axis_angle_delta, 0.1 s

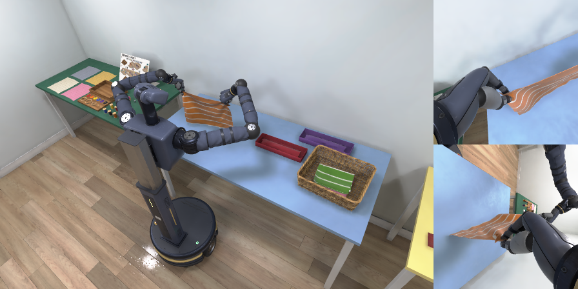R 533 -197 323, 53 26 -81, -60 78 -14, 0, tips 11 40 125, 17 51 126, 6 45 63, -11 43 56, -22 42 51. L 534 164 325, -1 -26 -97, -100 1 0, 0, tips 13 -40 125, 17 -51 126, 7 -45 63, -10 -43 56, -22 -42 51. Base. Camera -723 -947 1336, 60 42 -69, 49 -87 -10

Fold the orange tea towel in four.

right position: 0.0 0.1 0.0; thumb: 0.5 1.4 -0.4; index: 0.2 -1.2 -0.5; middle: 0.0 0.0 0.0; ring: 0.0 0.0 0.0; little: 0.1 -0.1 0.0
left position: 0.0 0.2 0.0; rotation: -0.42 -0.69 0.59 0.1; thumb: 0.3 -1.4 -0.4; index: 0.2 1.2 -0.5; middle: 0.0 0.0 0.0; ring: 0.0 0.0 0.0; little: 0.0 0.0 0.0
base: -1.7 0.1 -5.5
